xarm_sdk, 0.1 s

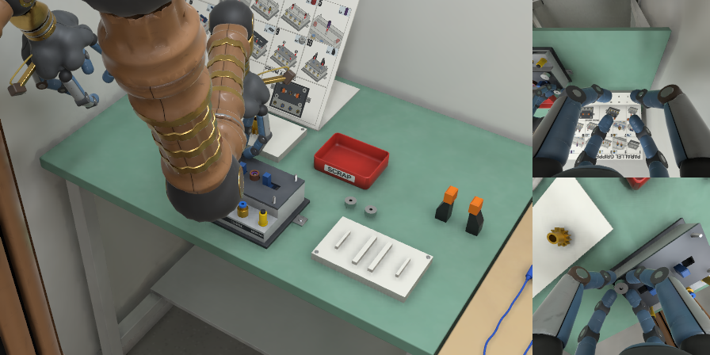R 550 84 80, 1 -1 -100, -96 -27 -1, 31, tips 0 -25 179, 25 0 179, 1 25 179, -25 0 178. L 380 304 221, 46 6 -88, -72 61 -33, 50, tips 0 35 179, 35 0 179, 0 -35 179, -34 0 179. Base. Camera -348 -800 1102, 56 50 -66, 67 -74 0
right.set_servo_cartesian([550.4, 83.6, 80.0, -179.6, -0.5, -74.5])
right.set_gripper_position(134)
right.move_thumb(0.0, -25.3, 178.7)
right.move_index(25.2, -0.2, 178.8)
right.move_middle(0.5, 25.0, 178.5)
right.move_ring(-24.9, 0.0, 178.4)
left.set_servo_cartesian([380.4, 304.3, 220.6, -159.5, 19.2, -123.4])
left.set_gripper_position(217)
left.move_thumb(0.0, 34.8, 179.2)
left.move_index(35.0, 0.0, 178.9)
left.move_middle(0.0, -34.6, 178.9)
left.move_ring(-34.1, 0.0, 178.7)
base.move(0.0, 0.0, 0.0)

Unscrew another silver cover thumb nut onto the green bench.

right.set_servo_cartesian([549.8, 84.3, 79.9, -179.7, -0.6, -95.5])
right.set_gripper_position(133)
right.move_thumb(0.0, -24.7, 178.6)
right.move_index(24.8, -0.5, 178.5)
right.move_middle(0.5, 25.2, 178.9)
right.move_ring(-25.4, 0.0, 178.6)
left.set_servo_cartesian([380.3, 304.3, 220.7, -159.6, 19.3, -123.5])
left.set_gripper_position(214)
left.move_thumb(0.0, 34.5, 178.3)
left.move_index(34.9, 0.0, 178.5)
left.move_middle(0.0, -34.4, 178.4)
left.move_ring(-34.4, 0.0, 178.4)
base.move(-0.1, 0.0, 0.0)
